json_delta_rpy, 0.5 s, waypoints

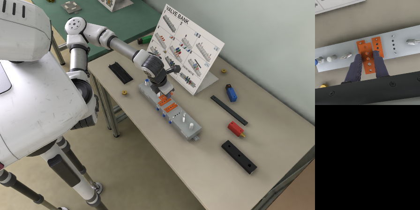R 610 -29 125, 31 0 -95, 2 -100 0, 25. Base. Camera 180 -537 937, 36 48 -80, 80 -60 0

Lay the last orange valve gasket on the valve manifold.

{"arm": {"position": {"x": 11.9, "y": -75.6, "z": -48.3}, "rotation": {"roll": -0.2, "pitch": -0.1, "yaw": -0.1}, "grip": 0.00}}
